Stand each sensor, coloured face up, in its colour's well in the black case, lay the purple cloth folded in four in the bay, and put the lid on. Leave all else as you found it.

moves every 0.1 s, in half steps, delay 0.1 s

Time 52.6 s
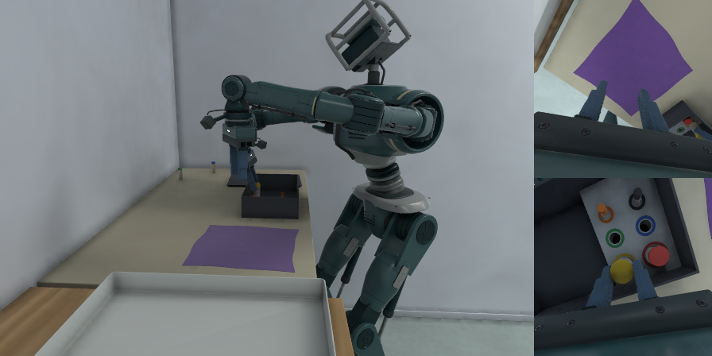C515 R489596587534594492478499402029e488545664 L481563496499600501461499592046e553522474

R500512500
R500512500
R499512502
R499510502
R500510500
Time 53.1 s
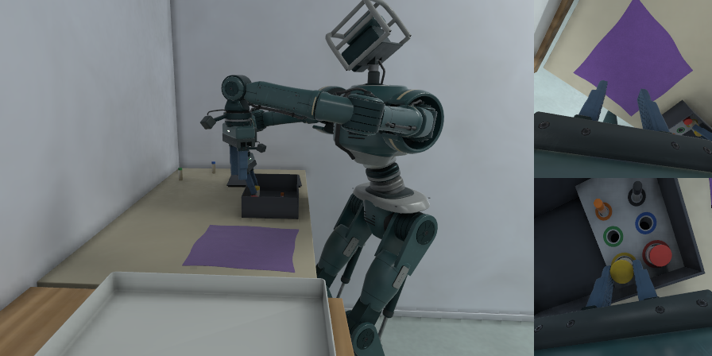C515 R489599587534594492478499402029e488546664 L481563496499600501461499592046e553522474

R500510500
R500512500
R500512500
R500510500
R500510500
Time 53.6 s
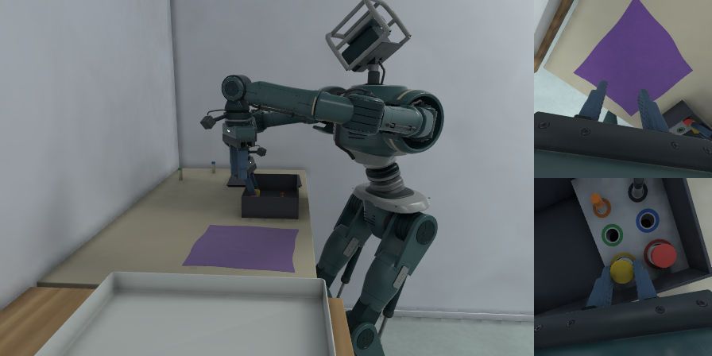C515 R489603587534594492478499402029e489548664 L481563496499600501461499592046e553522474

R500510500
R501510498
R500500500
hold
hold
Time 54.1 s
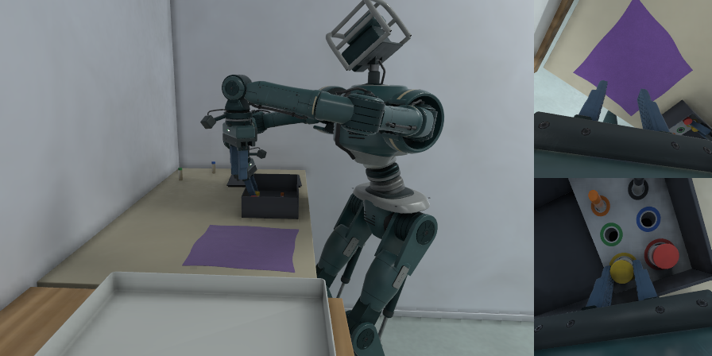C515 R489604587533594492478499402029e489548664 L481563496499600501461499592046e553522474

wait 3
R501500498500500500514
R501500498500500500510
hold
hold
R500498500
